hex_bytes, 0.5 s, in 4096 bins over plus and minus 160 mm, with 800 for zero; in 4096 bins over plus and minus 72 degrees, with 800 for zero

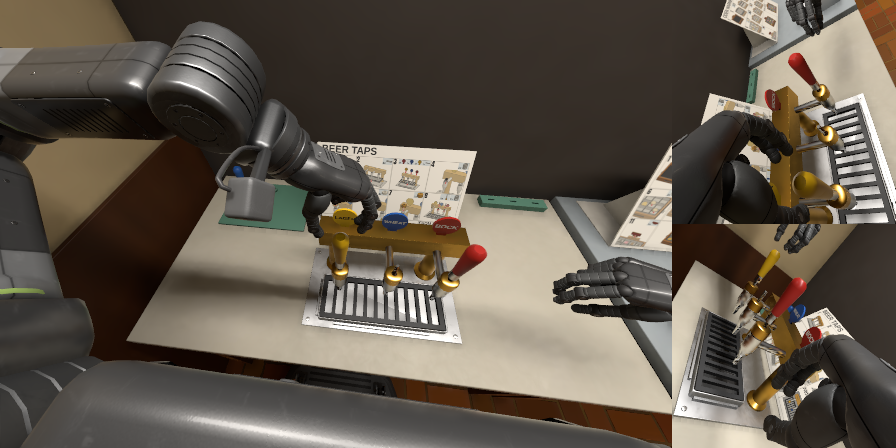R 412 397 127, -36 91 18, -82 -41 41, 26, tips 15 26 124, 24 67 126, 7 68 126, -10 40 66, -21 39 60. L 5 277 203, 0 100 0, -97 -1 -24, 50, tips 15 -14 125, 24 -79 125, 7 -79 125, -10 -41 66, -21 -39 60. Base. Head 7 52. Camera 619, 0 80 60, 100 0 0

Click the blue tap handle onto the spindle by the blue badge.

800800800800800800B9A8008008008008008008008008008008008008008008007718307F48058007DA7A2800800800800800800800800800800800800800800800800800800800800
